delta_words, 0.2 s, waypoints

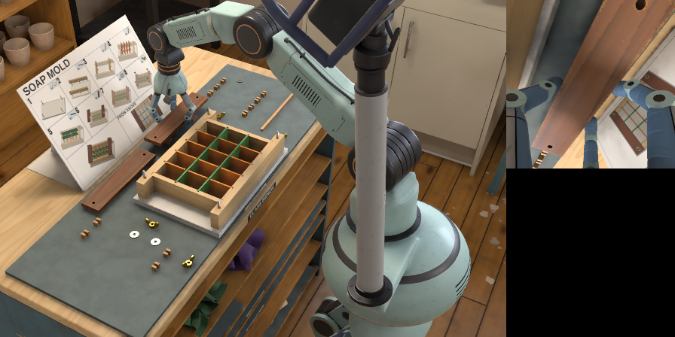R -210 1117 1486, 0 100 -1, -88 0 48, 63, tips 0 -46 147, 31 18 146, -31 19 145. Base. Camera 1168, 1 66 75, 100 -1 0

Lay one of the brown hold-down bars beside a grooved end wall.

R right 5 up 19 near 1 cw 2 close 15t500515497i501491499m499491499
